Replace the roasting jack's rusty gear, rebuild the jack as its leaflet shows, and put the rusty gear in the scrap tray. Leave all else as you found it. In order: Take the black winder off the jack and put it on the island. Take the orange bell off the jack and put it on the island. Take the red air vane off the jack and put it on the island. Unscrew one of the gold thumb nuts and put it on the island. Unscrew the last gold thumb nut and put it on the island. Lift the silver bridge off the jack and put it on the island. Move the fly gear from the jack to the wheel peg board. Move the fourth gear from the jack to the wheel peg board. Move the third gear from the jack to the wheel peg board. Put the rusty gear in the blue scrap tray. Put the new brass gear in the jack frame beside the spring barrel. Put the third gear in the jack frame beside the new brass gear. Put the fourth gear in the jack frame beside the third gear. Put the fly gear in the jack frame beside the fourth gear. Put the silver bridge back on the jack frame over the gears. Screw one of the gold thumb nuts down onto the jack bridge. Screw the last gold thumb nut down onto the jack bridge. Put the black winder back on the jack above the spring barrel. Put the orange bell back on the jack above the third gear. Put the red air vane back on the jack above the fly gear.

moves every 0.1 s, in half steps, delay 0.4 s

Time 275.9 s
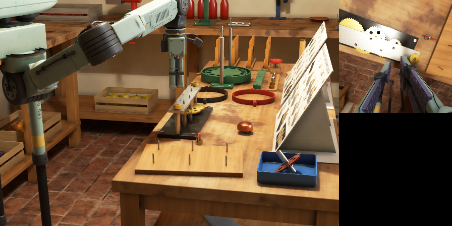C517 R506609697500600500513500401021e457565623

R514500595500462498500
R516504591502464498500
R520506591502466498500
R522510591502464500500
R524516593502462500500
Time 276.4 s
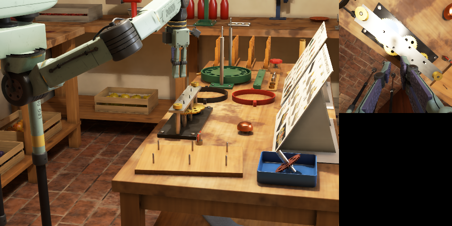C517 R508607723499600499546500411021e469566645

R528524586500464498500
R530530582500464498500
R529544578502464498500
R529558568502464498500
R526572552502464498500
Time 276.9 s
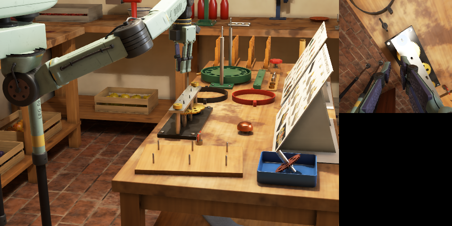C517 R513609748499600500573501432021e476570669

R520580535502464498500
R513574519502470498500
R507558508502478498500
R502530502502488498500
hold
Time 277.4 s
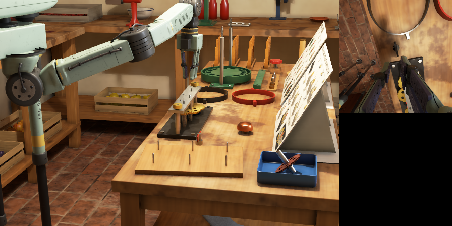C517 R520622767499600499592501460021e477579691

R500500498500500500500
hold
R500504500
R502524500
R502544500
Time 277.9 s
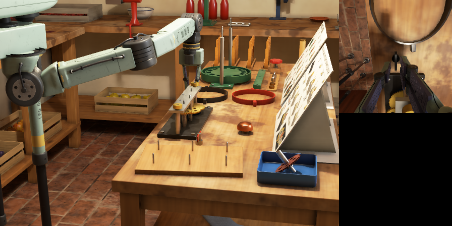C517 R522634770500600500597500477021e478585692

R502546500
R500534500
R500518500
R500504500
R500500500
